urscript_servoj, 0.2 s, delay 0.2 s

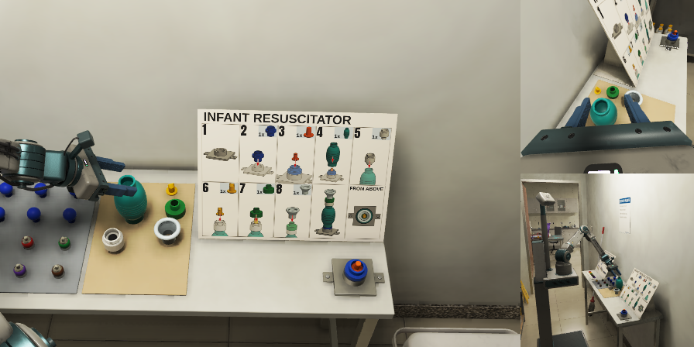R joints -47 56 -43 117 122 -18 140, 567 -59 163, 35 -68 -64, -89 -45 -1, 62. Torso joints 612. Camera -250 -291 1188, 63 -4 -77, -2 -100 4
servoj([-0.8215, 0.9691, -0.7559, 2.0430, 2.1353, -0.3163, 2.4461])
rq_move(112)
set_torso([0.612])

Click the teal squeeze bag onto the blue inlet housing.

servoj([-0.8372, 0.9703, -0.7385, 2.0266, 2.1405, -0.3270, 2.4488])
